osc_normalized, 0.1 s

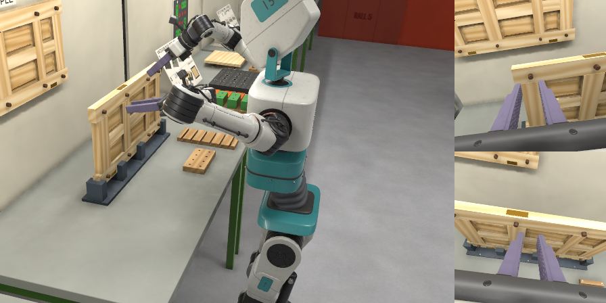R 534 -78 414, 71 0 -70, -1 -100 0, 25. L 517 143 357, 97 -1 -26, -1 -100 0, 32. Base. Camera -90 1496 939, 18 -88 -45, -97 -23 6

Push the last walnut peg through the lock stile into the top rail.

[-0.014, 0.000, 0.002, 0.000, 0.000, 0.000, 0.50, 0.000, 0.000, 0.000, 0.000, 0.000, 0.000, 0.50, 0.000, 0.000, 0.000]
